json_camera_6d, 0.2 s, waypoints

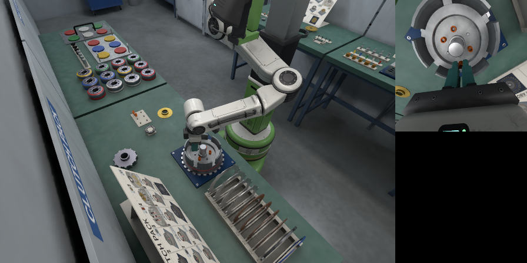R -14 71 942, -1 66 75, 8 75 -66, 11. Base. Camera 1721, 1 -66 -75
{"arm": {"position": [-0.014, 0.071, 0.942], "rotation": [0.997, -0.056, 0.061, 0.082, 0.750, -0.657], "gripper": 0.011}, "base": [0.000, 0.000, 0.000]}

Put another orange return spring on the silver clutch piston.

{"arm": {"position": [-0.015, 0.085, 0.959], "rotation": [0.997, -0.055, 0.061, 0.081, 0.748, -0.659], "gripper": 0.000}, "base": [0.000, 0.000, 0.000]}
